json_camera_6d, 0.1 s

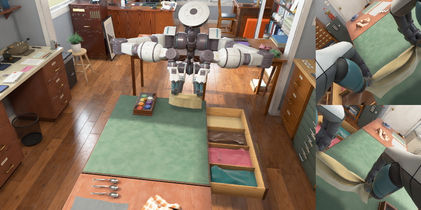R 118 -96 1731, -1 85 52, -3 52 -85, 0, tips 22 53 151, 25 71 154, 6 66 152. L 284 -85 1714, 0 86 52, 24 -50 83, 0, tips 20 -54 151, 25 -70 154, 5 -65 153. Base. Camera 1849, 0 -84 -55
{"right": {"position": [0.118, -0.096, 1.731], "rotation": [1.000, 0.023, -0.022, -0.030, 0.521, -0.853], "gripper": 0.000, "thumb": [0.022, 0.053, 0.151], "index": [0.025, 0.071, 0.154], "middle": [0.006, 0.066, 0.152]}, "left": {"position": [0.284, -0.085, 1.714], "rotation": [-0.971, -0.126, 0.205, 0.240, -0.499, 0.832], "gripper": 0.000, "thumb": [0.020, -0.054, 0.151], "index": [0.025, -0.070, 0.154], "middle": [0.005, -0.065, 0.153]}, "base": [0.000, 0.000, 0.000]}

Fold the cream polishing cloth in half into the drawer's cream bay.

{"right": {"position": [0.118, -0.096, 1.731], "rotation": [1.000, 0.023, -0.021, -0.030, 0.521, -0.853], "gripper": 0.000, "thumb": [0.026, 0.082, 0.136], "index": [0.029, 0.046, 0.143], "middle": [0.007, 0.059, 0.148]}, "left": {"position": [0.284, -0.085, 1.714], "rotation": [-0.971, -0.126, 0.205, 0.241, -0.500, 0.832], "gripper": 0.000, "thumb": [0.026, -0.084, 0.136], "index": [0.029, -0.046, 0.144], "middle": [0.006, -0.056, 0.148]}, "base": [0.000, 0.000, 0.000]}
